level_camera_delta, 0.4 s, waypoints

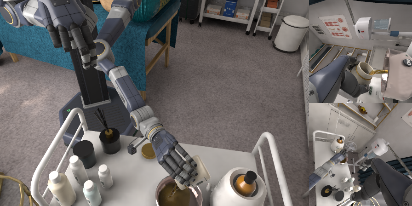R -165 275 451, 0 100 0, 57 0 -82, 80, tips 15 -1 125, 24 94 125, 7 94 126, -10 40 66, -22 40 59. L 100 574 317, 79 37 -49, 19 62 76, 60, tips 18 -13 124, 22 -87 125, 4 -88 125, -12 -86 122, -27 -79 109. Camera 1287, 1 69 72, 100 -1 0

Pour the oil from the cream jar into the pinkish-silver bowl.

R500500500500500500499t500500500m500500500r500500500l500500500 L492497497509500474485t504440473i498537492m501524496r501507499l500499500
